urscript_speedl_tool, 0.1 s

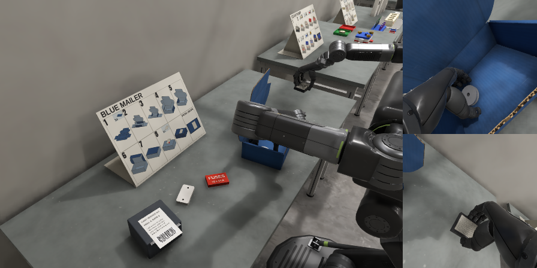R 500 625 1239, -1 100 0, -74 0 67, 49, tips 15 14 124, 20 77 125, 4 78 125, -12 78 121, -28 74 109. L 270 752 905, 0 100 0, 75 0 -66, 72, tips 15 -5 124, 21 -89 125, 4 -94 125, -13 -90 121, -28 -91 109. Base. Camera 1550, 0 60 80, 100 -1 0

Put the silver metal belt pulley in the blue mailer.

speedl(in_tool([0.000, 0.000, 0.000, 0.00, 0.00, 0.00]), a=5) # right
rq_move(165) # right
set_thumb([0.000, 0.000, 0.000]) # right
set_index([0.000, 0.000, 0.000]) # right
set_middle([0.000, 0.000, 0.000]) # right
set_ring([0.000, 0.000, 0.000]) # right
set_little([0.000, 0.000, 0.000]) # right
speedl(in_tool([0.000, 0.000, 0.000, 0.00, 0.00, 0.00]), a=5) # left
rq_move(67) # left
set_thumb([0.000, 0.000, 0.000]) # left
set_index([0.000, 0.000, 0.000]) # left
set_middle([0.000, 0.010, 0.000]) # left
set_ring([0.000, 0.000, 0.000]) # left
set_little([0.000, 0.000, 0.000]) # left
set_base([0.000, 0.000, 0.00])
